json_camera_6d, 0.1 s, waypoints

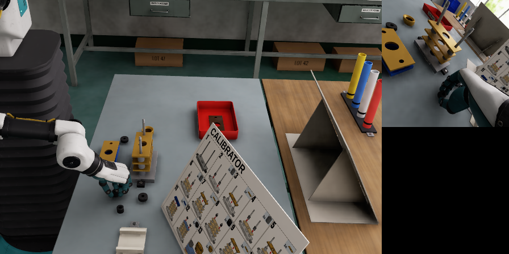R -219 191 1201, -3 81 59, 92 -21 34, 11, tips 14 30 124, 24 58 126, 7 55 125, -10 40 63, -21 39 57. Base. Camera 1683, 3 -81 -58
{"arm": {"position": [-0.219, 0.191, 1.201], "rotation": [-0.400, -0.547, 0.736, 0.916, -0.212, 0.341], "gripper": 0.011, "thumb": [0.014, 0.030, 0.124], "index": [0.024, 0.058, 0.126], "middle": [0.007, 0.055, 0.125], "ring": [-0.010, 0.040, 0.063], "little": [-0.021, 0.039, 0.057]}, "base": [0.000, 0.000, 0.000]}

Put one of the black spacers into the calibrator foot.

{"arm": {"position": [-0.211, 0.165, 1.182], "rotation": [-0.389, -0.548, 0.741, 0.921, -0.205, 0.332], "gripper": 0.000, "thumb": [0.016, 0.041, 0.121], "index": [0.023, 0.051, 0.123], "middle": [0.006, 0.051, 0.123], "ring": [-0.010, 0.040, 0.059], "little": [-0.020, 0.040, 0.055]}, "base": [0.000, 0.000, -0.001]}
